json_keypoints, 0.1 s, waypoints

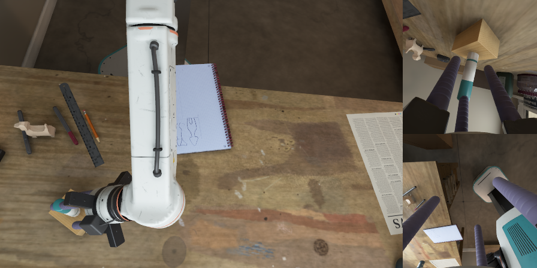R 433 41 1178, 0 0 -100, 0 -100 0, 116. L 659 628 988, 53 -53 -66, 38 85 -37, 56. Camera 569 823 1591, -36 -21 -91, -72 68 13
{"right": {"points": [433.5, 41.1, 1297.8, 433.2, 108.9, 1177.7, 433.2, -27.1, 1177.9]}, "left": {"points": [595.3, 691.3, 1067.9, 673.1, 660.2, 974.0, 644.6, 596.0, 1002.2]}}

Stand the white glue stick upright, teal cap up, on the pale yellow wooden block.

{"right": {"points": [433.3, 41.3, 1298.0, 433.1, 109.3, 1178.0, 433.1, -26.7, 1178.1]}, "left": {"points": [595.8, 691.7, 1069.1, 673.3, 662.4, 973.9, 643.7, 595.7, 1002.6]}}
